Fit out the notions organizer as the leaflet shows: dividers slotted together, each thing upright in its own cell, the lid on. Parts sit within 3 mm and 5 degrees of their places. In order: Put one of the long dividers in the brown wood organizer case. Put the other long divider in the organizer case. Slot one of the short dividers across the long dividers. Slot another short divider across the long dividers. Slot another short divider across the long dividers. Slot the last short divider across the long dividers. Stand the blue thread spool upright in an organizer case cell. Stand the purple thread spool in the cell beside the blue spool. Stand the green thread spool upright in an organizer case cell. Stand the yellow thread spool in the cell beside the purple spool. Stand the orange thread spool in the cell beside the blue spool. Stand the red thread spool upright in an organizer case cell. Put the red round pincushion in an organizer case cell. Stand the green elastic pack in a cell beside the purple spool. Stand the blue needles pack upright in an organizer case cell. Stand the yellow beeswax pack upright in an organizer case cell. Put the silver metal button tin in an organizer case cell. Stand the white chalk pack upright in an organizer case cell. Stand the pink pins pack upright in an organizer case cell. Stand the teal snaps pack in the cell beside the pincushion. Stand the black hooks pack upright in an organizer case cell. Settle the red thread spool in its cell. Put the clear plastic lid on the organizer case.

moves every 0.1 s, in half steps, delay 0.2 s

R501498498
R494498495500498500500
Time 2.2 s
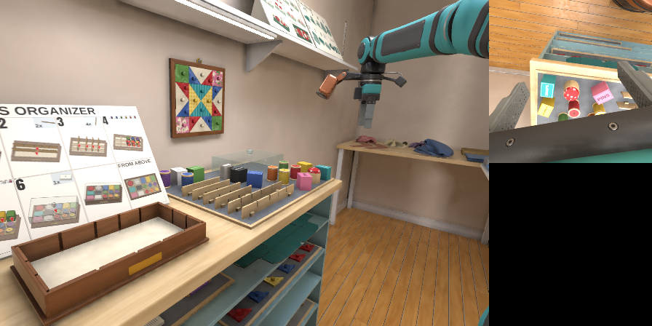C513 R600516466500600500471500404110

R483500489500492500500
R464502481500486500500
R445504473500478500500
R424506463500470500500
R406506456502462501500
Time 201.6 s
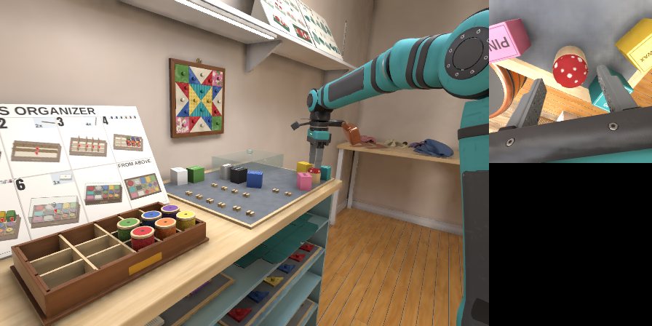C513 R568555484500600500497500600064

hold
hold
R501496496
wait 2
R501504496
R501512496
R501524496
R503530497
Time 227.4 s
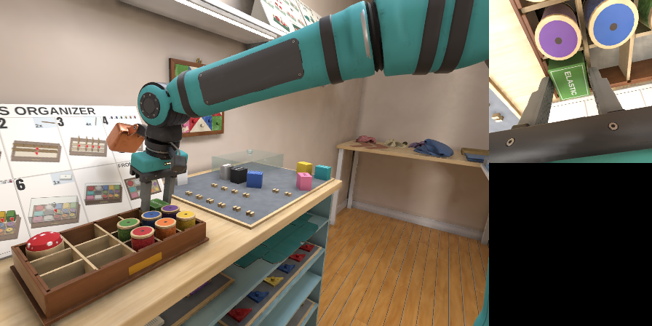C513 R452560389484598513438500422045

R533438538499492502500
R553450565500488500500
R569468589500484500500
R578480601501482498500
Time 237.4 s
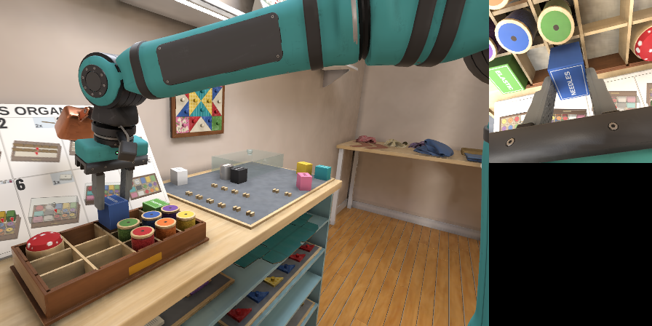C513 R437553370484598513438500422038

R503514500
R503514500
R500512500
R500512500
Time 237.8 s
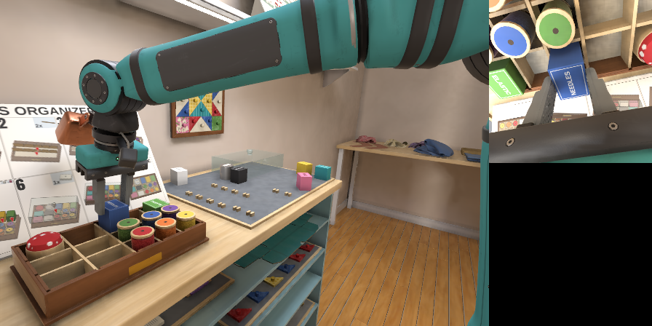C513 R437555370484598513438500422038

R501512498
R503514500
R503514500
R503512500
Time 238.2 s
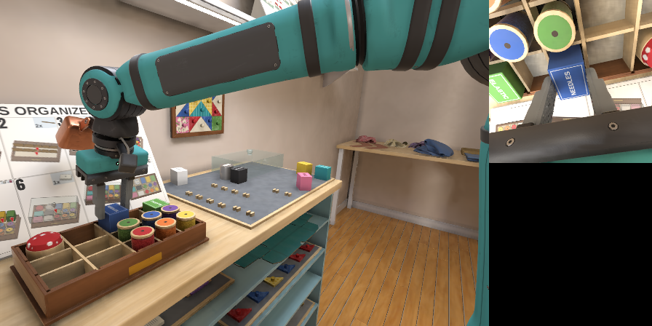C513 R437558370484598513438500422038

R501510498
R501510498
R501508498
R503506500
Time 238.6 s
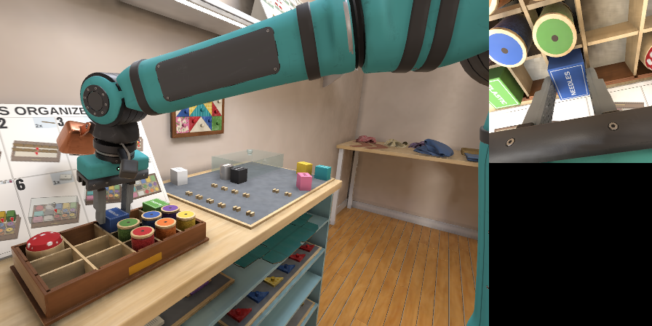C513 R437560370484598513438500422038

R502504501
hold
hold
R501500498
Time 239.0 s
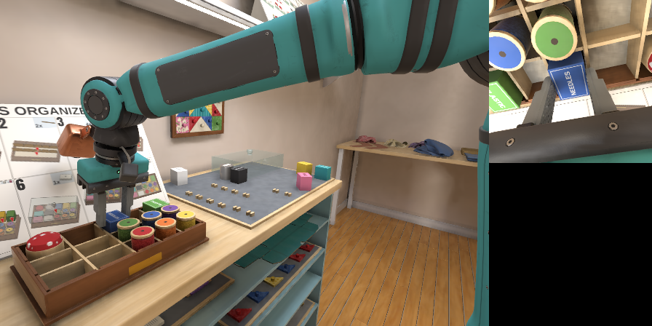C513 R437561370484598513438500422038

hold
hold
R501500498500500500514
R501498498500500500507
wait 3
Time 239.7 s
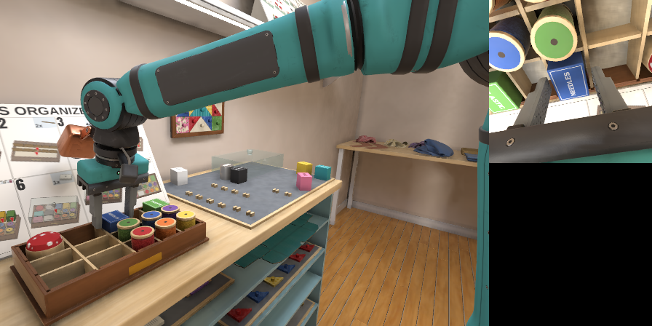C513 R437561370484598513438500422045

hold
R503484500
R504470501
R508450506
R514436514
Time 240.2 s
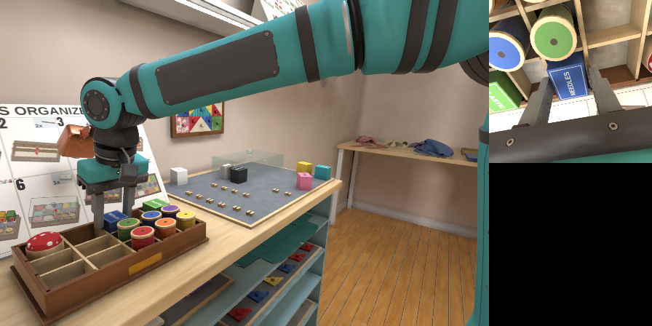C513 R437561370484598513438500422045

R535440539500502500500
R557452563498504499504
R576470584
R587482595498506499500
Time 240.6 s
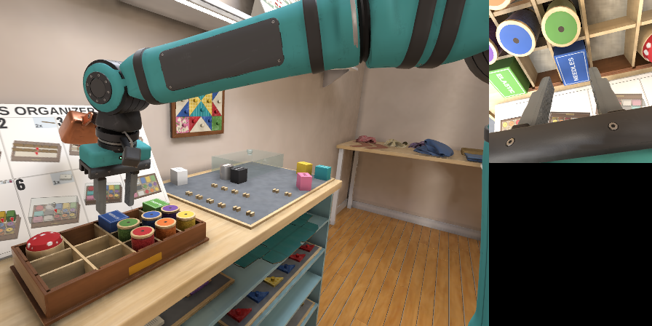C513 R440553373484598513438500422045

R589492600498506499497
R592494602
R593494601500506500500
R593494601501506498500
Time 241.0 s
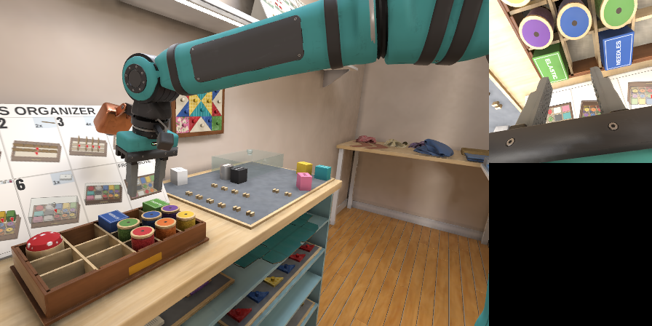C513 R452550387484598512435499424046

R593494601501506498500
R593494601500506497500
R593494601500506497500
R593496601500506497505
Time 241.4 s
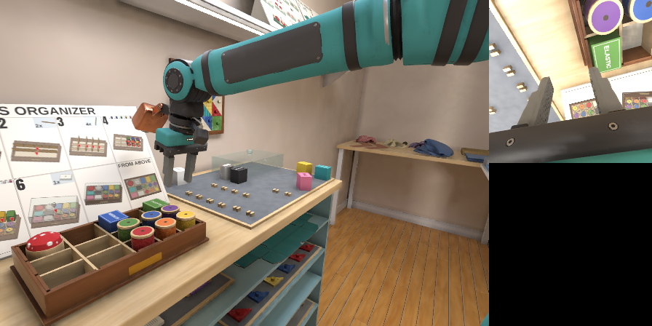C513 R468549404485598512433499426046

R593496601501506498500
R593496601500506500500
R592494599500506500500
R593494598498506499500
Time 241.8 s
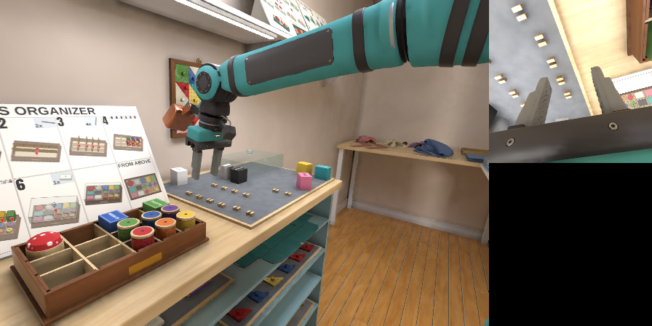C513 R480549417486598512431499428051

R593494598500506497500
R593496601500506497503
R592496599501506498500
R592496599501508498500
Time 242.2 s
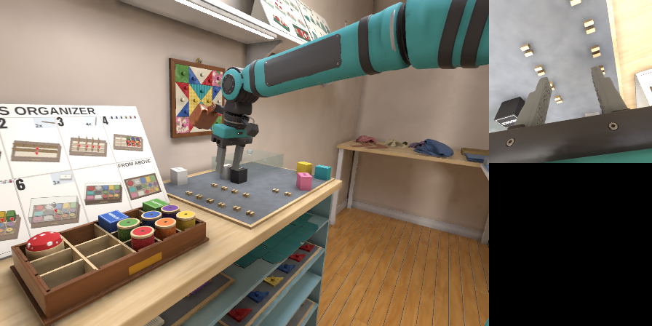C513 R494548432487598511429499430051

R592494599
R593492601501506498503
R592494602500506497503
R592494602500506497496
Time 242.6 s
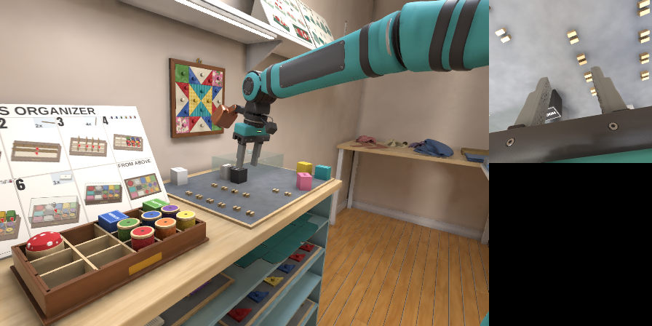C513 R507548447487598512426499432054

R591494601500506497500
R592494599501506498500
R592494599501506498500
R593494598501506498500
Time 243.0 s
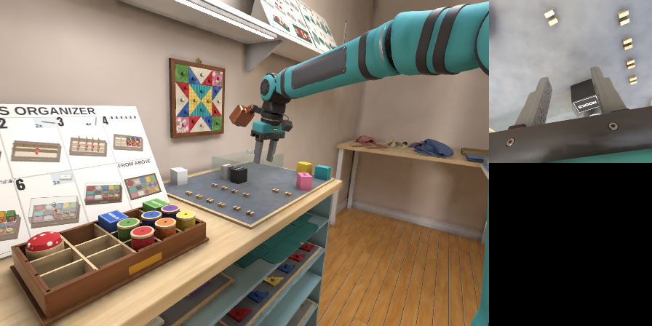C513 R521548462489599512424499434050

R593494601500506497500
R593496601500506497504
R593494601500506497500
R593494598498508499500
